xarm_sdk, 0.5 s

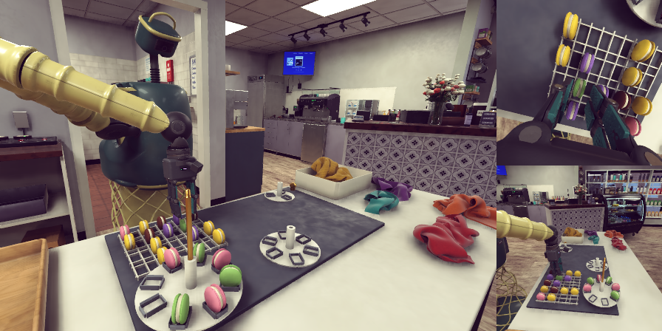R 617 -223 889, 10 -1 -99, -16 -99 0, 33. Camera 1190 -568 1180, -66 71 -24, 73 68 2
arm.set_servo_cartesian([617.3, -223.2, 888.6, -179.7, -6.0, -9.2])
arm.set_gripper_position(252)

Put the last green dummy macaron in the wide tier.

arm.set_servo_cartesian([617.1, -223.1, 852.7, -179.8, -5.8, -9.1])
